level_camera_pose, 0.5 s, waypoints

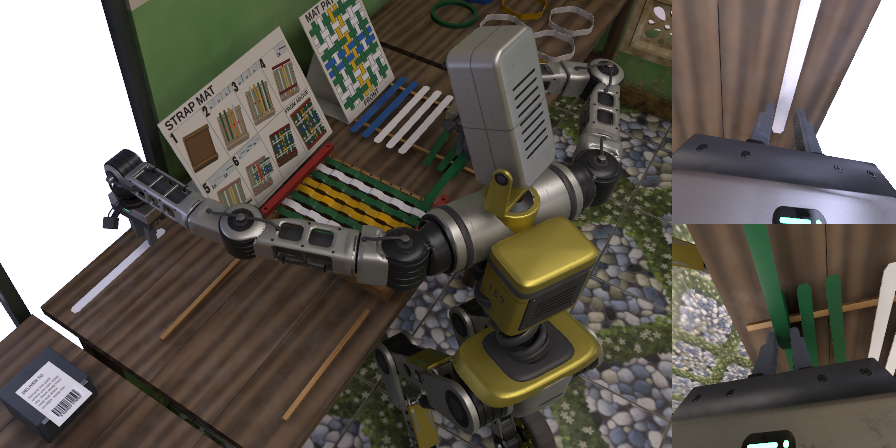R 314 1156 1227, 0 100 0, -84 0 55, 18. L -417 1181 984, 0 100 0, -83 0 56, 28. Base. Camera 1206, 0 76 65, 100 0 0
R578789557500600500416500555018 L396795496500600500417500556028 B500500500

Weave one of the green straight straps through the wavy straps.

R576789554500600500416500555014
